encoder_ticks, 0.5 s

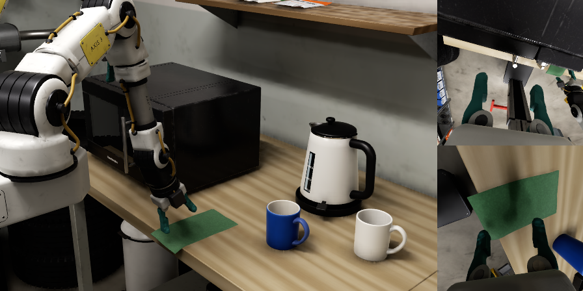R joints -30 59 -9 116 5 -13 -68, 422 -70 917, 35 0 -94, 94 0 35, 71. L joints 12 23 1 103 -1 55 -10, 467 255 1184, 0 0 -100, 0 -100 0, 72. Torso joints 847. Camera -245 -1017 1552, 60 71 -36, 77 -64 0
1709,2725,1946,3365,2103,1896,1271,71,2180,2309,2062,3215,2041,2669,1934,72,847

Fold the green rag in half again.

1534,2823,1930,3489,2324,1495,1278,52,2181,2308,2063,3214,2041,2670,1933,72,846
